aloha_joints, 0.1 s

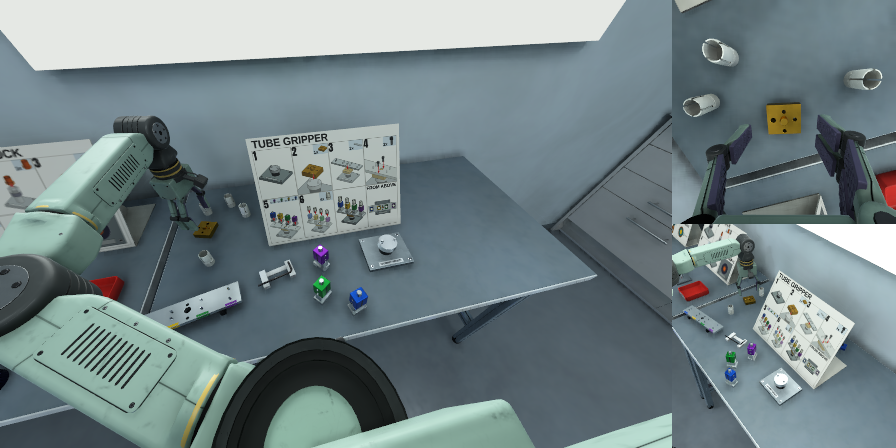R joints -65 98 88 74 82 94 99, 768 285 77, 0 0 -100, -95 32 0, 80. Torso joints 618. Base. Head -12 48. Camera 233 -17 545, 65 -14 -74, -21 -98 0
[-1.136, 1.719, 1.534, 1.289, 1.439, 1.643, 1.732, 0.67, 0.618, 0.000, 0.000, 0.000, -0.211, 0.837]

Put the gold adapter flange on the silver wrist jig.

[-1.138, 1.700, 1.551, 1.291, 1.452, 1.627, 1.708, 0.67, 0.618, 0.000, 0.000, 0.000, -0.212, 0.836]
